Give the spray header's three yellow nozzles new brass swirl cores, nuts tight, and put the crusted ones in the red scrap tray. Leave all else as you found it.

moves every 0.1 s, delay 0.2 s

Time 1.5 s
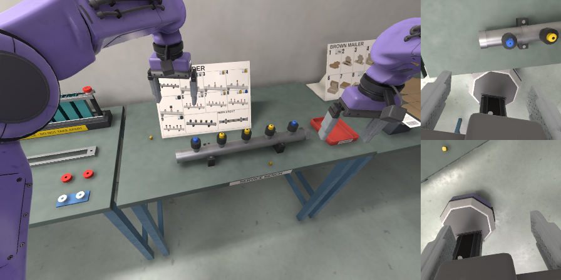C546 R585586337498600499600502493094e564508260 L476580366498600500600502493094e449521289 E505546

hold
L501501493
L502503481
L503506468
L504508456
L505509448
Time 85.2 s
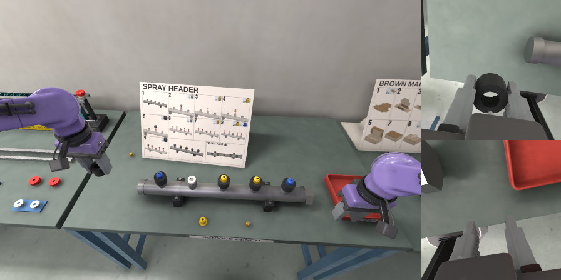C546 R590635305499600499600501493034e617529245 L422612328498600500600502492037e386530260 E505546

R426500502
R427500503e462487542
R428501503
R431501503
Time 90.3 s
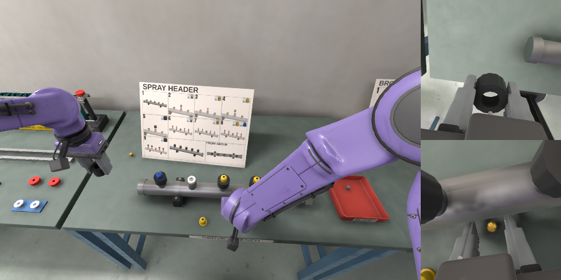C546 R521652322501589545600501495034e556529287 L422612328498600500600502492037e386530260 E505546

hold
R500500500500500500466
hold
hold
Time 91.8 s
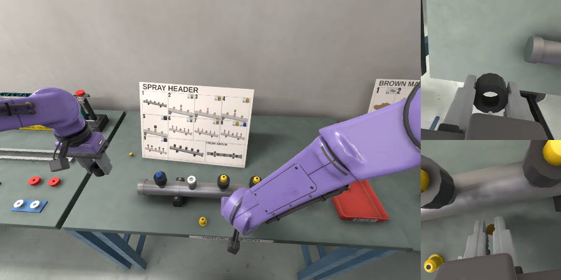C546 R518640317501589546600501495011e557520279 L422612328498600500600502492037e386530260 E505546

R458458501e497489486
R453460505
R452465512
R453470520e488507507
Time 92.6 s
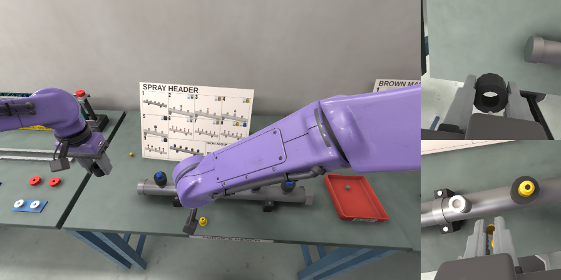C546 R494621324502589545600501495011e552518276 L422613328498600500600502492037e386530260 E505546

R481508522
R489512513
R495511506
hold
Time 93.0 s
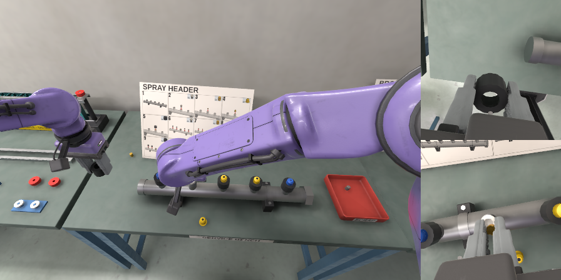C546 R486622332502589545600501495011e547524281 L422613328498600500600502492037e386530260 E505546

hold
hold
hold
R501502501
R501503502
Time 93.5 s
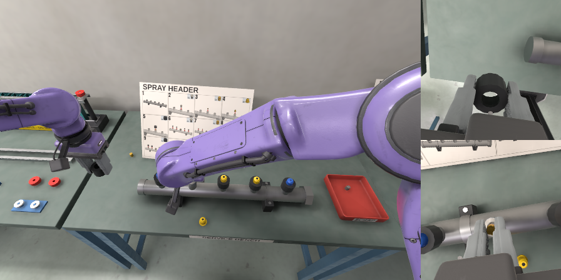C546 R486624332501589546600501495011e546525281 L422613328498600500600502492037e386530260 E505546

R501504502
R500504501
R500505500
R500505500
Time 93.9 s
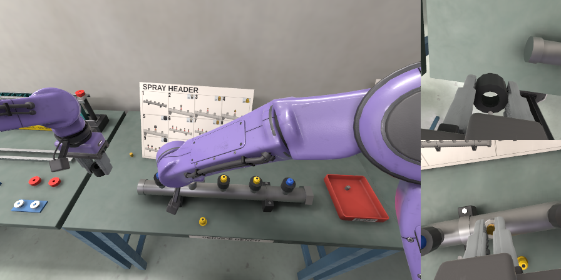C546 R486625333501589545600501495011e545525282 L422613328498600500600502492037e386530260 E505546

R500504500
R500503499
R501503500
hold
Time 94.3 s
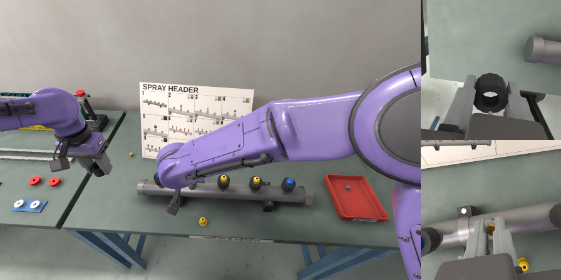C546 R486626333501589546600501495011e545526282 L422612328498600500600502492037e386530260 E505546

hold
hold
hold
hold
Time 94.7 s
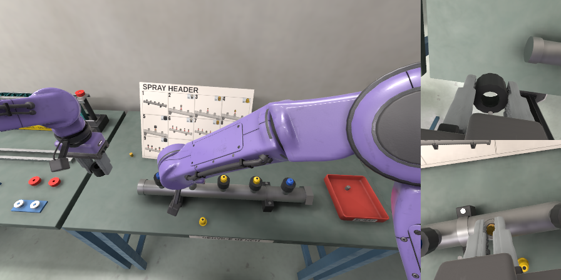C546 R486627333501589545600501495011e545526282 L422613328498600500600502492037e386530260 E505546

hold
R500500500
R500501500500500500515
R500501500500500500507
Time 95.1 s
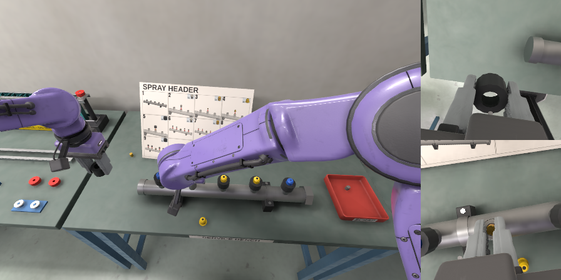C546 R486627333501589545600501495011e545526282 L422613328498600500600502492037e386530260 E505546

hold
hold
R500500500500500500514
hold
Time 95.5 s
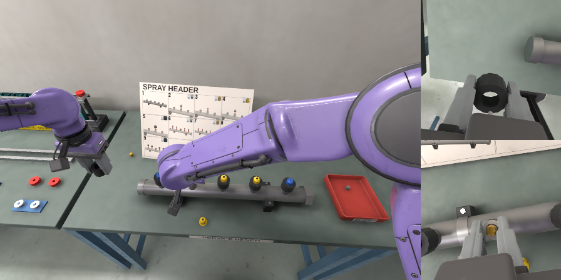C546 R486627333501589545600501495018e545526282 L422613328498600500600502492037e386530260 E505546

hold
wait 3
R500495497
R500490494499500500504
R500483488496500500500
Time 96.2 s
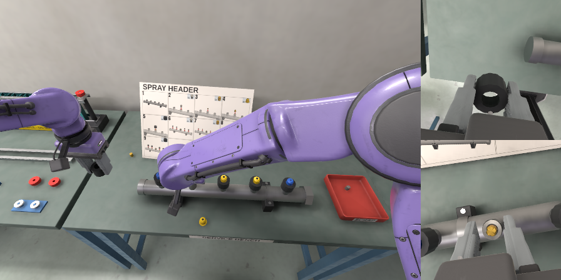C546 R486627333501589545600501495032e545526282 L422613328498600500600502492037e386530260 E505546

R502480481492500500500e520494500
R507485472488500501500
R513493464485500501500
R519504458483500501500
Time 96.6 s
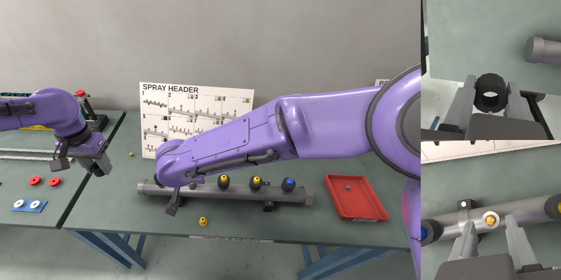C546 R487621327501592538600501495036e549524281 L422613328498600500600502492037e386530260 E505546

R521513456482501501500e529503507
R520526460481501501500
R516536467481501501500
R510543477482500501500
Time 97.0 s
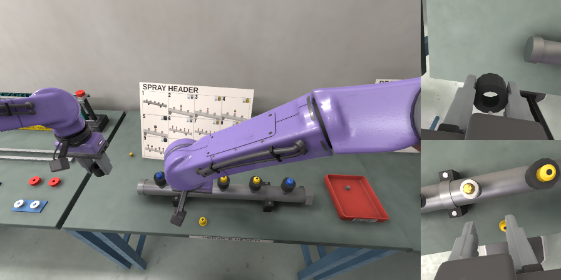C546 R493625315500598521600501494036e558524283 L422612328498600500600502492037e386530260 E505546

R505545486483500501505e504534526
R502543492486500501500
R501539495489501501500
R501532497493501501497
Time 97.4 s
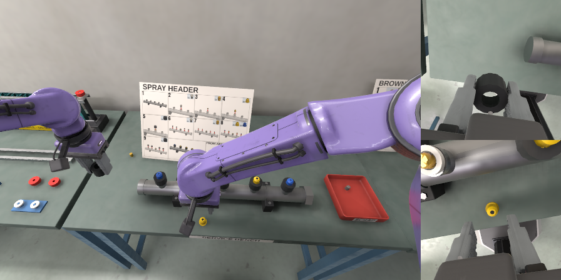C546 R495637310499600505600501494041e560533290 L422612328498600500600502492037e386530260 E505546

R501524498
R500515500
R500508500
hold
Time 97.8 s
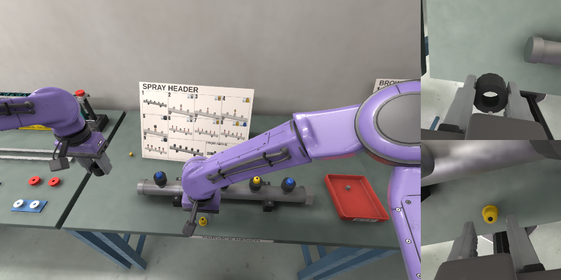C546 R495646309498600499600502493038e558539294 L422612328498600500600502492037e386530260 E505546

hold
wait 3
R500503500e501504503
R500508500
R500513500
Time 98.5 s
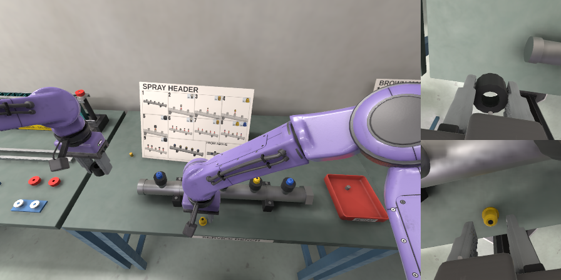C546 R495646309498600499600502493038e558539294 L422612328498600500600502492037e386530260 E505546

R500516500
R500516500
R500515500
R500510500
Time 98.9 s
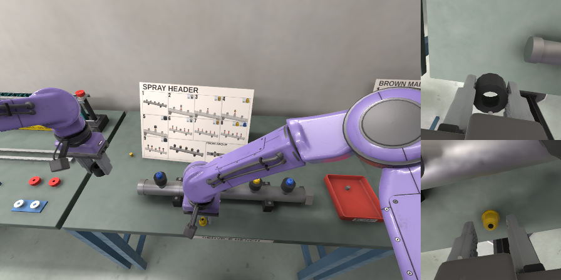C546 R495651309498600499600502493038e557542296 L422613328498600500600502492037e386530260 E505546

hold
hold
hold
hold
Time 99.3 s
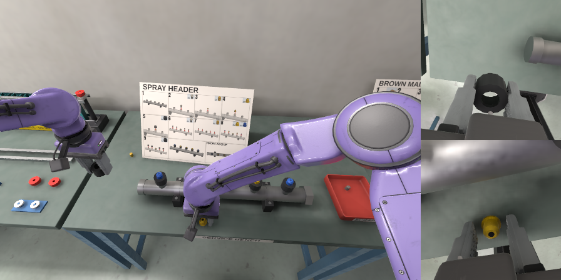C546 R495653309498600499600502493038e556543296 L422613328498600500600502492037e386530260 E505546

R500500500500500500462
hold
hold
hold
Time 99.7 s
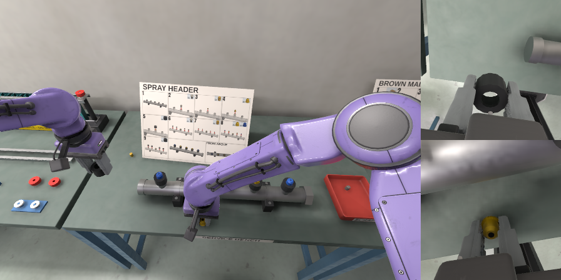C546 R495653309498600499600502493018e556543296 L422613328498600500600502492037e386530260 E505546

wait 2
R501494499
R501486499
R501475500e510488494
R500465500
R500456499
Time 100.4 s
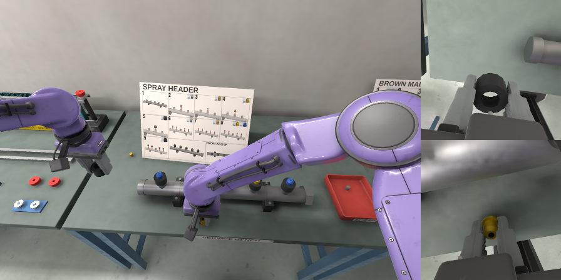C546 R495649309498600499600502493018e557541295 L422613328498600500600502492037e386530260 E505546

R500449499e516477487
R499444500
R498441504
R494446515e509486490
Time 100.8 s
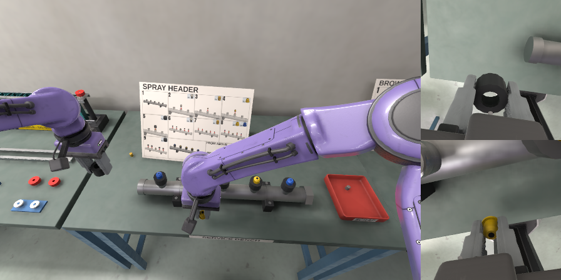C546 R495633309498600499600502493018e562534291 L422612328498600500600502492037e386530260 E505546

R490454527
R485470540
R482484547
R481496548e477522514
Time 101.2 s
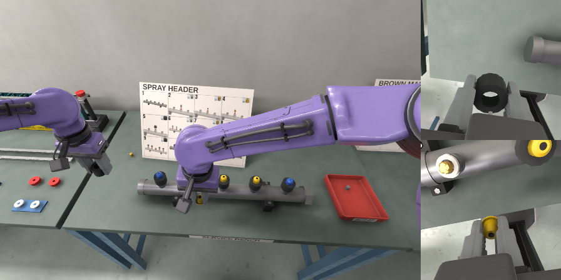C546 R491620318498600498600502493018e563531289 L422612328498600500600502492037e386530260 E505546

R483502543
R487507533
R492510521
R496509511501500500500
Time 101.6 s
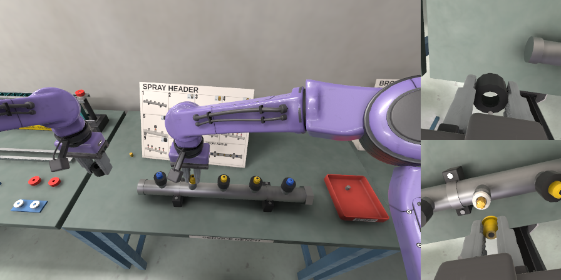C546 R487620330498600498600501493018e557537293 L422612328498600500600502492037e386530260 E505546

R498506505
R499503502
hold
hold
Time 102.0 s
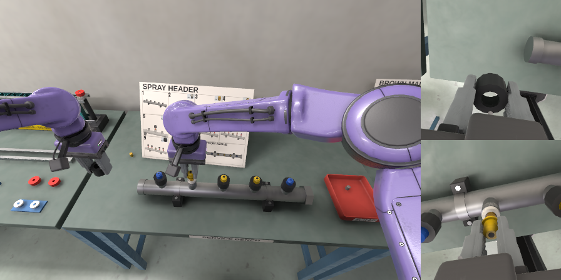C546 R486622332499600499600501493018e554540294 L422612328498600500600502492037e386530260 E505546

hold
R501502500
R501504500
R501506500
R501507500
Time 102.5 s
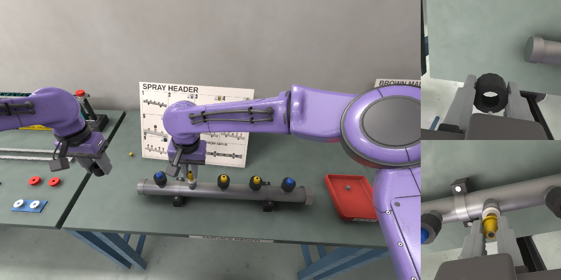C546 R486622332498600499600501493018e554540294 L422612328498600500600502492037e386530260 E505546

R501507500
R501507500
R501507500
R500507500
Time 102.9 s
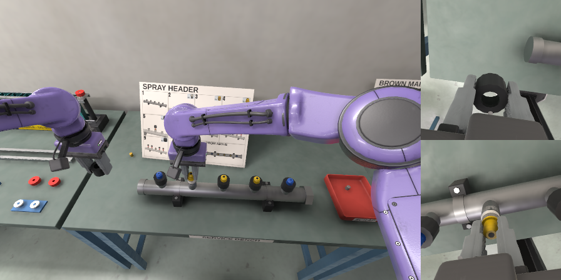C546 R486625332499600499600501493018e554540295 L422612328498600500600502492037e386530260 E505546

R500506500
hold
hold
hold
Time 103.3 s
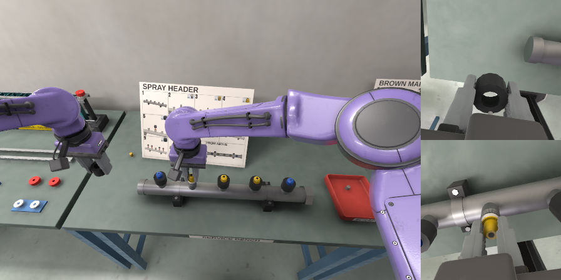C546 R486626333498600499600502493018e554541295 L422612328498600500600502492037e386530260 E505546

hold
R500502500500500500515
R500501500500500500520
hold
hold
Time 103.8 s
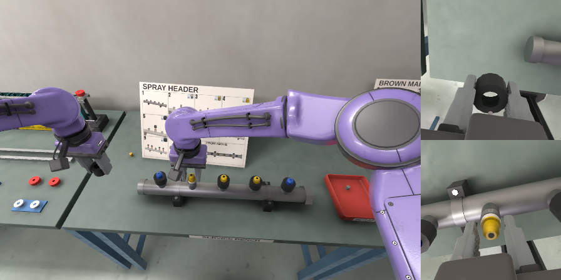C546 R486627332498600499600502493038e554541295 L422612328498600500600502492037e386530260 E505546

hold
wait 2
R500494500e503500501
R500487500
R501478500
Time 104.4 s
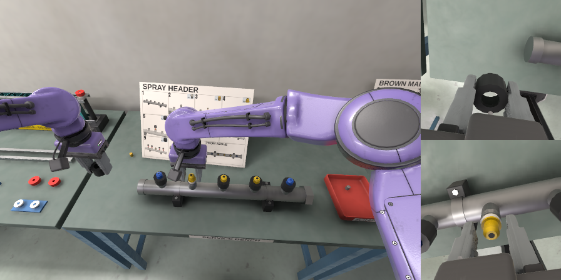C546 R486626332498600499600502493038e554541295 L422612328498600500600502492037e386530260 E505546

R503471499 L501500500500499500500
R511467497 L506500500500498500500
R521467495 L513500500500496500500
R537475492e536482489 L522499500500493500500
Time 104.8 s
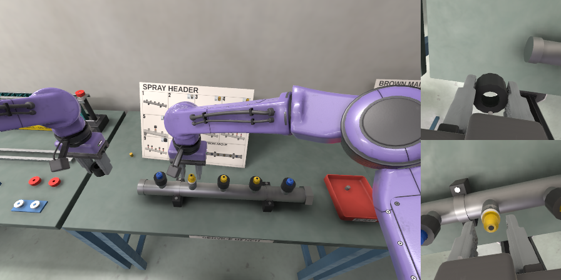C546 R487619332498600499600502493038e556538293 L422613328498600500600502493037e386529260 E505546

R550484490 L530499500500490500500
R559492488 L538499501500488500500e523485516
R564495488499500500504e557490483 L544499502500486500500
R567497487 L550500502500484500500
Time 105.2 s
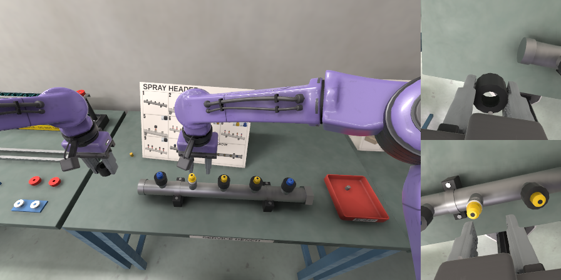C546 R497612330498600499600502493038e569532290 L429612329498600500600502500037e391525264 E505546

R569497486499500499497e560496477 L554500501500482500500
R571498485 L557500501500481499500
R571499485 L560500502500480499500e545484522
R571499485 L561500502500480499500
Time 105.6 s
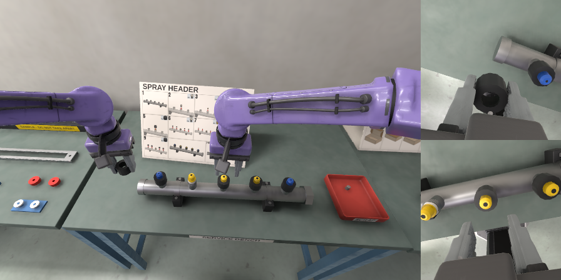C546 R517611326498600499600502493039e587530283 L444612329497600499598503517037e403519270 E505546

R569499485e556510464 L562500502501480499500
R566499486 L561500502501480499500
R563499487 L559500502501480499500e549494515
R559499488 L556501502500481499500
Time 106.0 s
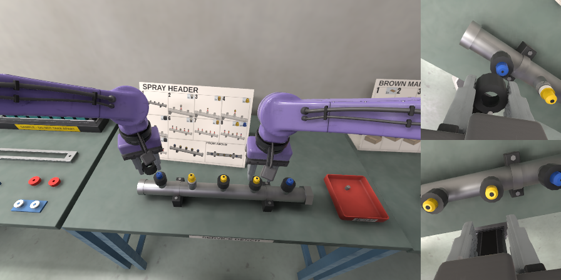C546 R539611322498600499600502493039e605532272 L463612330497600499593503538037e418515276 E505546

R554500489500500499504e538519466 L552502502500483499500
R548500490 L542509502500484499500
R542500492 L532515501500486500500
R535499493499500499497 L520519500500489500500
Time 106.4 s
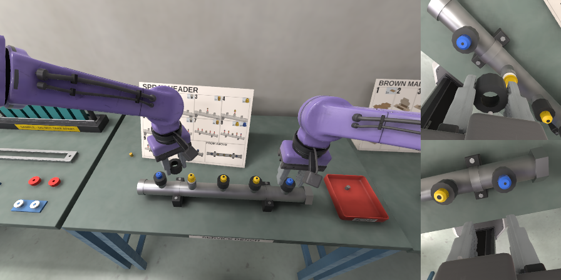C546 R558610318498600499600502493043e617538261 L482613331498600498582503557037e432514280 E505546

R527499495 L510519500500492500500
R517499497 L503514500501495499500
hold
R503500499500500500500
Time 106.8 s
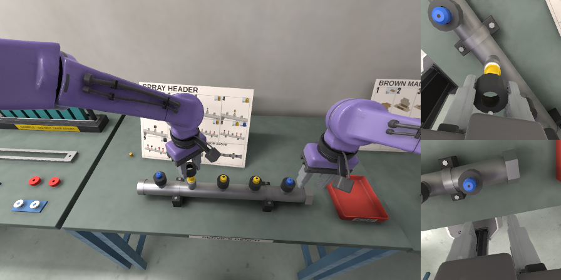C546 R567610317498600499600502493040e622541255 L487618331498600498576503565037e439516283 E505546

L500500500500499500500
hold
hold
L500500500
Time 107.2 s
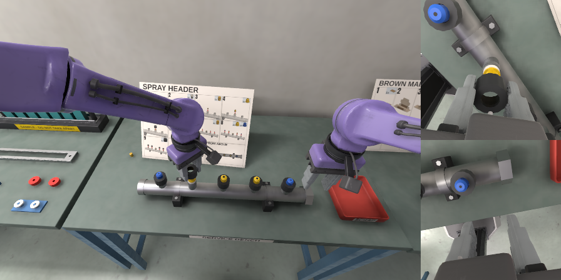C546 R569610316498600499600502493040e623542254 L487620332499600498575502566037e439516283 E505546

hold
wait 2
L500503500
L500506500
L500510500
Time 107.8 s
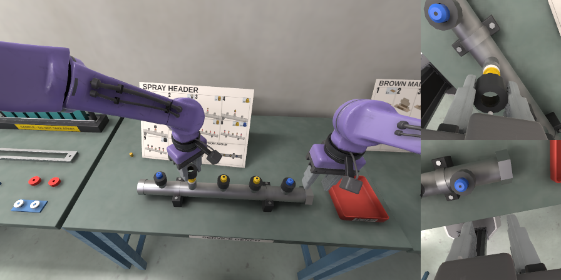C546 R569610316498600499600502493040e623542254 L487620332499600498575502567037e439516283 E505546

L499512500
L499513500
L499514499
L499513499e501506507
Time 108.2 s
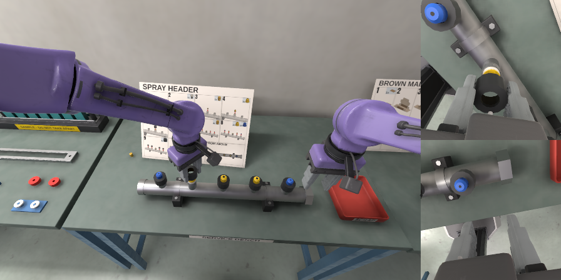C546 R569610316498600499600502493040e623542254 L487623332499600498575502567037e441517284 E505546

L500513500
L500511500
L500510500
L500509500
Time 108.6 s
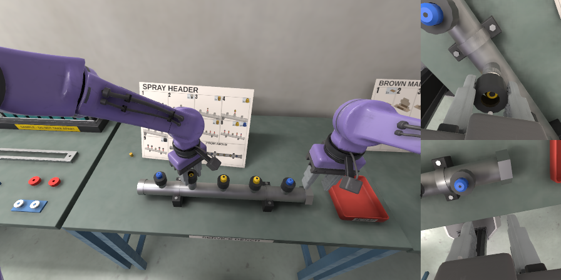C546 R569610316498600499600502493040e623542254 L487627331499600498575502567037e441518286 E505546

L500508500
L500507500
L500505500
L500504499
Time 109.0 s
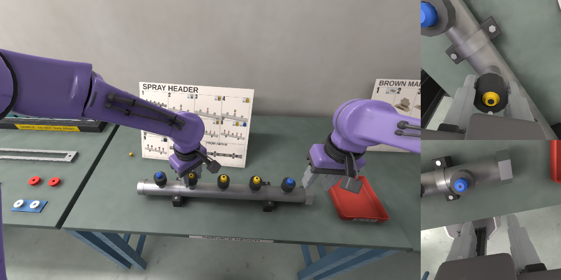C546 R569610316498600499600502493040e623542254 L487629332499600498575502567037e442519287 E505546

hold
hold
L500501498500508500500
L500501498500518500500
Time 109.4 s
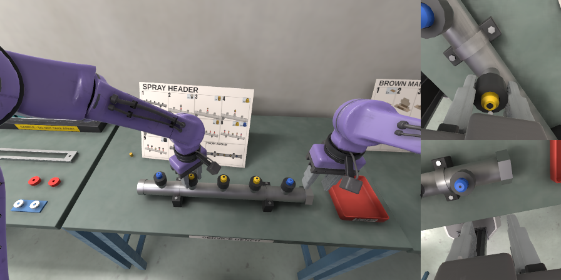C546 R569610316498600499600502493040e623542254 L487630332499600499575502567037e442520288 E505546

L500501498500531500500
L500501498500542500500e479511511
L500501498500549500500
L500502498500553500500
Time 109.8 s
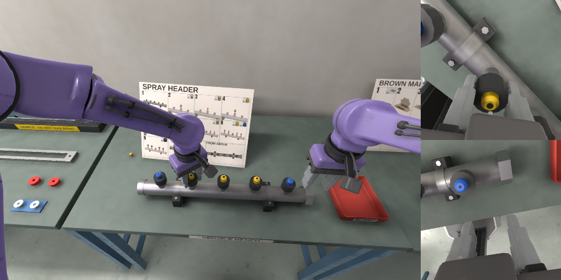C546 R569610316498600499600502493040e623542254 L486630331498600499592502540037e439521289 E505546

L500502498500554500500
L500502498500554500500e476517514
L500502498500554500500
L500502498500555501500
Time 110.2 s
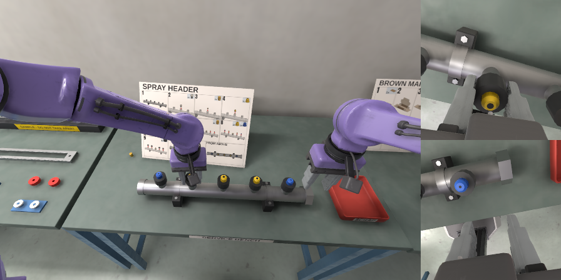C546 R569610316498600499600502493040e623542254 L486630331498600500600502492037e431525293 E505546

L500502498500555501500e479520511
L500502498500555501500
L500502498500554500500
L500502498500554500500
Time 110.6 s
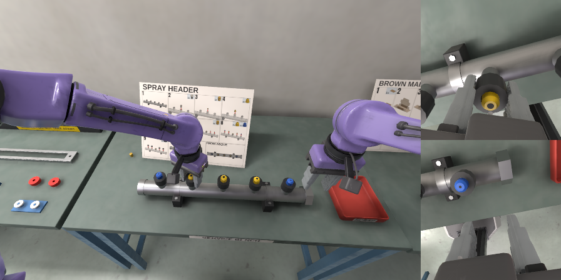C546 R569610316498600499600502493040e623542254 L485630331498600501579502439037e425531296 E505546

L500502498500554500500e483521509
L500501498500555501500
L500501498500555501500
L500501498500555500500e486521508
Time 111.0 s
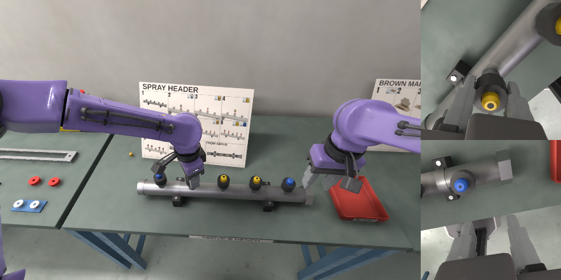C546 R569610316498600499600502493040e623542254 L484630332499600502526502404037e419537299 E505546

L500502498500554500500
L500502498500554500500
L500502498500554500500e489521505
L500502498500555500500
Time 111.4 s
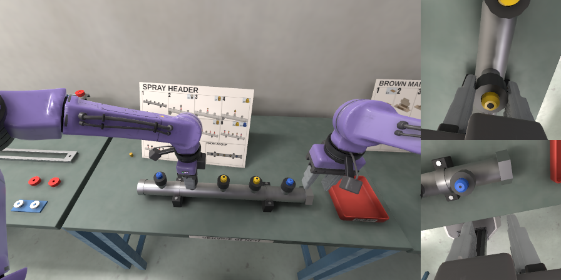C546 R569610316498600499600502493040e623542254 L484631333501600502470502405037e416543301 E505546

L500502498500555500500
L500502498500555500500e490520505
L500502498500554500500
L500502498500554500500
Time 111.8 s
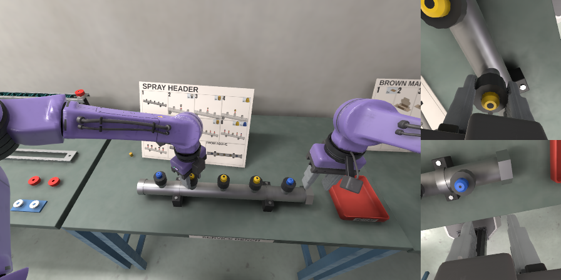C546 R569610316498600499600502493040e623542254 L484630334501600502427502431037e413548302 E505546

L500502498500554500500e492519503
L500502498500555500500
L500502498500555500500
L500502498500555500500
